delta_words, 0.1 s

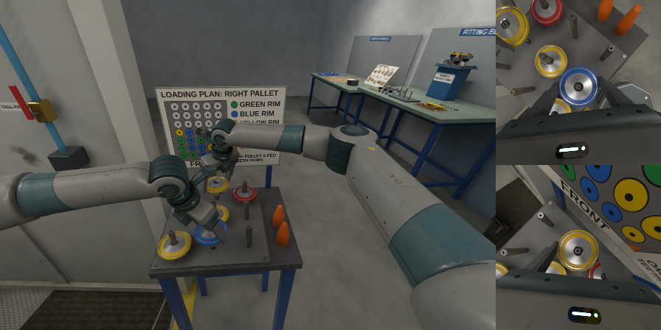R -124 484 632, -22 94 26, 76 0 64, 96. L -106 482 407, 21 94 27, 79 0 -61, 98. Base. Camera 559, 0 53 85, 100 0 0

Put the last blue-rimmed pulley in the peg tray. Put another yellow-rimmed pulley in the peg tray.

R up 60 near 6 tipaway 0 close 10 L left 3 up 60 tipaway 0 close 10 B500500500
